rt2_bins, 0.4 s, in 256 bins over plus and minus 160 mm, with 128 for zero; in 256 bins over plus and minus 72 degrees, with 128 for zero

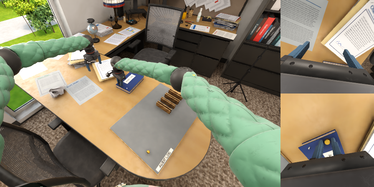R 897 197 49, 0 0 -100, 68 74 0, 26. L 992 407 152, 0 0 -100, 85 -52 0, 110. Base. Head 2 48. Camera 147 8 782, 66 2 -75, 3 -100 0

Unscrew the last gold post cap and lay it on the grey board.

0 128 128 128 128 128 45 195 128 128 128 128 128 128 0 128 128 128 128 128
